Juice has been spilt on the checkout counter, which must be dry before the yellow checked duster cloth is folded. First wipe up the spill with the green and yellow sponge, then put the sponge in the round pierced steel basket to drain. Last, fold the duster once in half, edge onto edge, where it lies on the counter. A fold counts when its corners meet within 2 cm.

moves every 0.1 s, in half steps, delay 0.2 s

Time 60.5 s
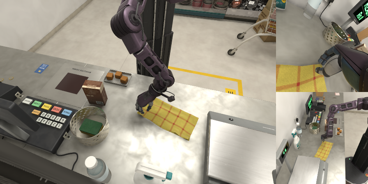C552 R508666351501600499408500461014t512526605i518552605m504553605r490553603l477555592e491570381

R561492482496464500500
R561494482497464499500
R560494481497464499500e517506498
R558496477497464499500
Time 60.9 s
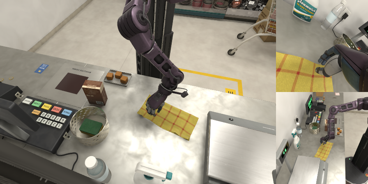C552 R521664347501600497422499437014t512526605i518552605m504553605r490553603l477555592e497570379

R558498477497462499500
R557500475497462499500e515514503
R555502472495464498500
R553506471495464498500e512518505
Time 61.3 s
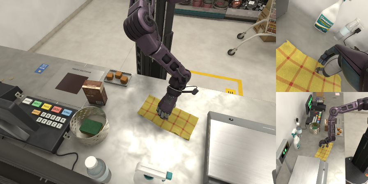C552 R535664341503600496445498416014t512526605i518552605m504553605r490553603l477555592e501572379

R554508470497462499500e518520504
R553508468497464499500
R552508469496464497500
R547510474496466497500
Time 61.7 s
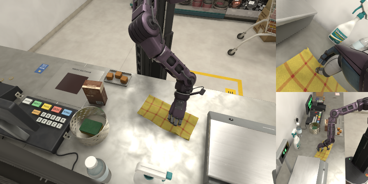C552 R546666333505600494470496405014t512526605i518552605m504553605r490553603l477555592e506576380

R539514476497470499500
R528528480
R519540480497494499500
R508530473
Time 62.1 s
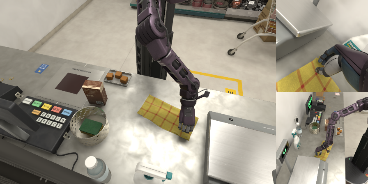C552 R554671328506600494487495401014t512526605i518552605m504553605r490553603l477555592e513580381

R500514466500500500500
R496504463
R494500464
R495502475
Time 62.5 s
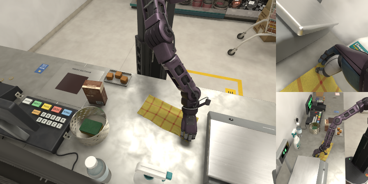C552 R554675321506600494487495401014t512526605i518552605m504553605r490553603l477555592e520587385

R499502485
R500502496
Rt501500500
hold
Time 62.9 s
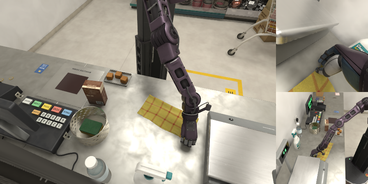C552 R553675317507600494487495401014t512526605i518552605m504553605r490553603l477555592e525590388

hold
R501490502t501487500i500512500m500511500r500511499l500510500
R502476504t501472499i500524500m500519500r500519500l499522499
R502454508t500471499i500525500m500524500r500525500l497524497e460444465
R502436520500502500500t499483499m500518499l500515497e450428459
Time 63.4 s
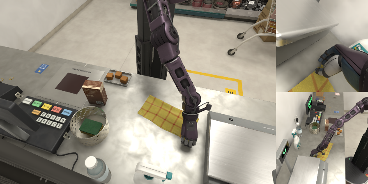C552 R553673317506600494487495401037t513514605i518564606m504563606r490563602l477566593e523588386

R507432546501506502500t499495500m500510500e447426465
R513436573504512503500
R516442587504514503500i500501500m500501500l501501500
R517448593505514504500
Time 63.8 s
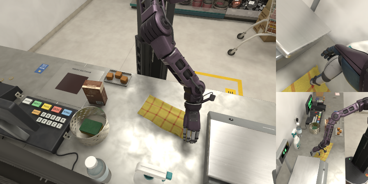C552 R554660326505600494483495402070t512497605i518580606m503581605r490581603l476581589e512573378

R517452593505514504500e491466491
R516452592505514504500e501472493
R517452593505514504500e508472493
R519454592506514503500e521464493
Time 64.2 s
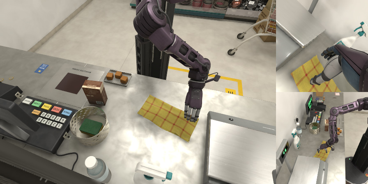C552 R558648347502600496471497404070t512498605i518581606m503581605r490581603l477580590e509566377

R518458583505512502500e539450492
R514464572504512503500e552440494
R510474552502508504500e545454498
R506484531502506504500e532466501
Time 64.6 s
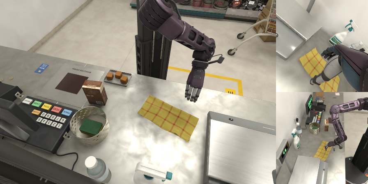C552 R561641362501600498464499407070t512498605i518581606m503581605r490581603l477580590e516556375

R501494515
R501498506
hold
hold
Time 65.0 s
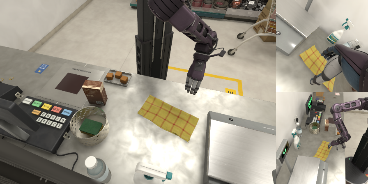C552 R561639366500600499461499408070t512498605i518581606m503581605r490581603l477580590e520552375

hold
R502498504
R502498504
R502498504
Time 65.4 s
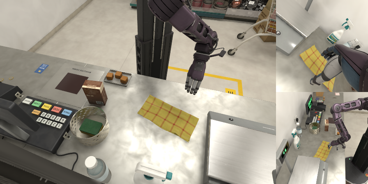C552 R561639366500600499462499408070t512498605i518581606m503581605r490581603l477580590e521552375

hold
hold
hold
hold
